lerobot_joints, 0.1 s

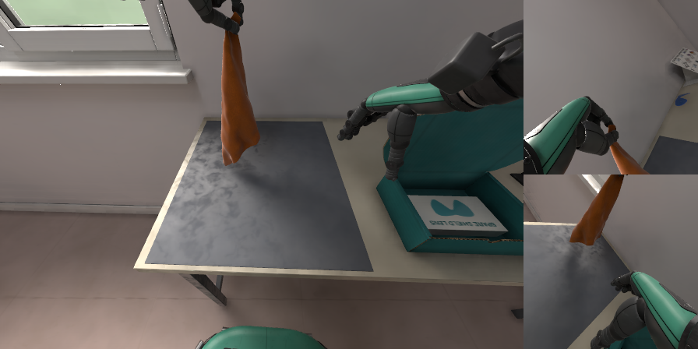R joints 92 69 -55 133 81 -81 37, 447 -161 182, -1 0 -100, 90 43 -1, 96, tips 15 -10 124, 21 104 125, 4 100 125, -12 104 122, -28 102 104. L joints -3 138 30 115 24 -1 111, 579 73 341, 50 -40 -76, -60 48 -65, 0, tips 17 -41 123, 17 -54 124, 7 -45 63, -10 -43 56, -22 -42 51. Torso joints 159. Base. Head 3 34. Camera 190 5 395, 67 5 -74, 6 -100 -1
{"right_j1.pos": 91.8, "right_j2.pos": 68.8, "right_j3.pos": -54.7, "right_j4.pos": 132.7, "right_j5.pos": 81.4, "right_j6.pos": -81.2, "right_j7.pos": 37.4, "right_grip.pos": 100, "right_thumb_x.pos": 15.2, "right_thumb_y.pos": -10.2, "right_thumb_z.pos": 123.7, "right_index_x.pos": 20.8, "right_index_y.pos": 103.6, "right_index_z.pos": 124.9, "right_middle_x.pos": 4.2, "right_middle_y.pos": 100.5, "right_middle_z.pos": 125.5, "right_ring_x.pos": -12.4, "right_ring_y.pos": 103.6, "right_ring_z.pos": 121.9, "right_little_x.pos": -27.9, "right_little_y.pos": 101.7, "right_little_z.pos": 103.7, "left_j1.pos": -2.5, "left_j2.pos": 138.3, "left_j3.pos": 30.3, "left_j4.pos": 114.9, "left_j5.pos": 24.1, "left_j6.pos": -1.0, "left_j7.pos": 110.9, "left_grip.pos": 0, "left_thumb_x.pos": 16.6, "left_thumb_y.pos": -41.3, "left_thumb_z.pos": 122.6, "left_index_x.pos": 16.5, "left_index_y.pos": -54.1, "left_index_z.pos": 123.5, "left_middle_x.pos": 6.5, "left_middle_y.pos": -44.8, "left_middle_z.pos": 62.7, "left_ring_x.pos": -10.4, "left_ring_y.pos": -42.6, "left_ring_z.pos": 56.1, "left_little_x.pos": -22.0, "left_little_y.pos": -41.9, "left_little_z.pos": 51.1, "t1.pos": 159.4, "forward.pos": 0.0, "left.pos": 0.0, "turn_left.pos": 0.0, "pan.pos": 3.3, "tilt.pos": 34.0}

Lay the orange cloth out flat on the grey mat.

{"right_j1.pos": 91.8, "right_j2.pos": 68.8, "right_j3.pos": -54.7, "right_j4.pos": 132.7, "right_j5.pos": 81.4, "right_j6.pos": -81.2, "right_j7.pos": 37.4, "right_grip.pos": 79, "right_thumb_x.pos": 15.3, "right_thumb_y.pos": -11.6, "right_thumb_z.pos": 123.7, "right_index_x.pos": 15.7, "right_index_y.pos": 105.6, "right_index_z.pos": 123.9, "right_middle_x.pos": 5.7, "right_middle_y.pos": 49.0, "right_middle_z.pos": 92.8, "right_ring_x.pos": -10.9, "right_ring_y.pos": 47.8, "right_ring_z.pos": 95.5, "right_little_x.pos": -23.3, "right_little_y.pos": 57.2, "right_little_z.pos": 100.0, "left_j1.pos": -2.5, "left_j2.pos": 138.3, "left_j3.pos": 30.4, "left_j4.pos": 114.9, "left_j5.pos": 24.1, "left_j6.pos": -1.0, "left_j7.pos": 110.9, "left_grip.pos": 0, "left_thumb_x.pos": 19.4, "left_thumb_y.pos": -71.1, "left_thumb_z.pos": 106.6, "left_index_x.pos": 22.7, "left_index_y.pos": -26.2, "left_index_z.pos": 107.4, "left_middle_x.pos": 6.5, "left_middle_y.pos": -44.8, "left_middle_z.pos": 62.6, "left_ring_x.pos": -9.7, "left_ring_y.pos": -42.6, "left_ring_z.pos": 56.1, "left_little_x.pos": -21.5, "left_little_y.pos": -41.5, "left_little_z.pos": 51.4, "t1.pos": 159.3, "forward.pos": 0.1, "left.pos": 0.0, "turn_left.pos": 0.0, "pan.pos": 3.4, "tilt.pos": 34.0}
